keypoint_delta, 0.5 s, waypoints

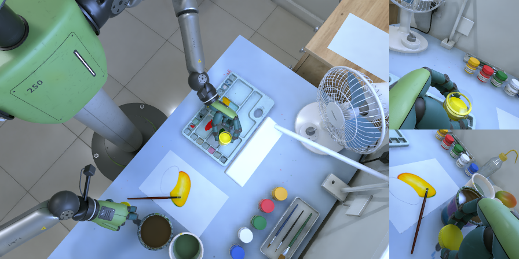R -235 939 -31, 0 100 1, 96 1 -29, 36, tips 15 21 124, 24 71 125, 6 73 125, -10 43 56, -22 42 51. L 98 985 209, -5 50 -86, -100 4 8, 37, tips 15 -20 124, 23 -71 125, 6 -73 125, -10 -43 56, -22 -42 51. Camera 1066, -1 97 24, 100 1 0

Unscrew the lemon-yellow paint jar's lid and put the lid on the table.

R456552481530501516467500481t504536488i497482495m500482494r500499500l500500500 L519500547586507497555507528t504465488i498516495m500518494r500501500l501501501
